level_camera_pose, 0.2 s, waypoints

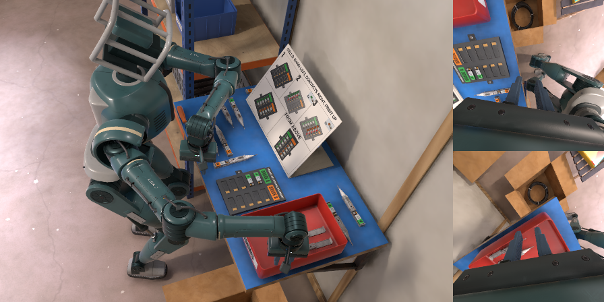R 240 1255 579, 0 100 0, -100 0 1, 26. L -22 1206 864, 0 100 0, -100 0 4, 27. Base. Camera 1378, 5 79 62, 100 -6 0
R560814395500600500400500501026 L495801466500600500400500504027 B500500500

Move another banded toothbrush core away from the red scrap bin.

B503500511
